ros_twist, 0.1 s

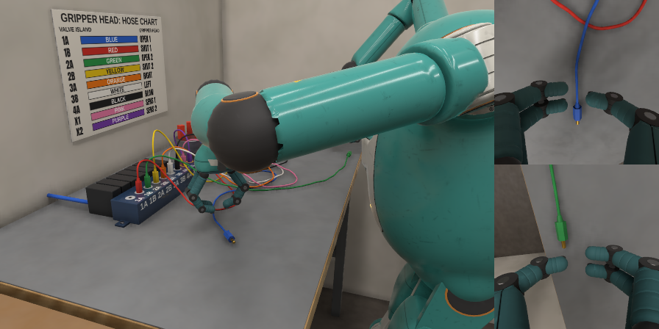R 225 -466 38, 1 0 -100, 100 -10 1, 20, tips 0 -19 129, 12 18 131, -12 18 130. L 431 168 42, 1 -2 -100, -78 -63 1, 20, tips 0 19 129, 12 -18 130, -12 -18 131. Base. Camera 135 845 391, 31 -90 -32, -95 -32 -1

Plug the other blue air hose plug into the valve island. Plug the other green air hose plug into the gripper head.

right_twist: {linear: {x: 0.000, y: -0.003, z: 0.001}, angular: {x: 0.00, y: 0.00, z: 0.00}}
right_gripper: {position: 0.020}
right_thumb: {thumb_x: 0.000, thumb_y: 0.000, thumb_z: 0.000}
right_index: {index_x: 0.000, index_y: 0.000, index_z: 0.000}
right_middle: {middle_x: 0.000, middle_y: 0.000, middle_z: 0.000}
left_twist: {linear: {x: 0.000, y: 0.000, z: 0.000}, angular: {x: 0.00, y: 0.00, z: 0.00}}
left_gripper: {position: 0.020}
left_thumb: {thumb_x: 0.000, thumb_y: 0.000, thumb_z: 0.000}
left_index: {index_x: 0.000, index_y: 0.000, index_z: 0.000}
left_middle: {middle_x: 0.000, middle_y: 0.000, middle_z: 0.000}
cmd_vel: {linear: {x: -0.112, y: 0.098}, angular: {z: 0.13}}
